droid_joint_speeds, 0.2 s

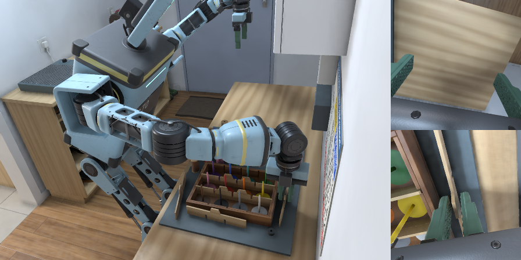R joints 115 24 -97 52 -86 84 -60, 662 -246 44, 0 -1 -100, 100 -4 0, 15. L joints 153 64 -94 109 -64 112 -130, 401 344 309, 0 0 -100, 0 100 0, 110. Torso joints 415. Base. Camera 700 -957 751, -33 77 -55, 94 33 -9

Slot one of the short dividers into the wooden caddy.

[-0.01, 0.00, 0.00, 0.00, 0.00, -0.01, 0.00, 1.00, 0.00, 0.00, 0.00, 0.00, 0.00, 0.00, 0.00, 0.00, 0.000, 0.000, 0.000, 0.00]
